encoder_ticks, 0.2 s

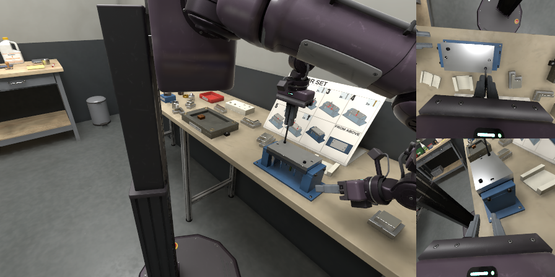R joints 68 42 -111 68 -52 53 -161, 407 -165 68, -40 72 -57, 92 28 -28, 26. L joints 118 10 -133 115 -45 10 -145, 382 49 187, 0 0 -100, -44 90 0, 5. Torso joints 916. Base. Camera -7 -592 510, 13 86 -49, 99 -15 1
2825,2527,785,2825,1461,2646,220,26,3390,2158,531,3361,1536,2165,402,5,916,0,0,2048

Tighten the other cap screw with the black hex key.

2825,2527,785,2824,1461,2646,220,26,3401,2147,517,3361,1556,2173,294,4,916,0,0,2048
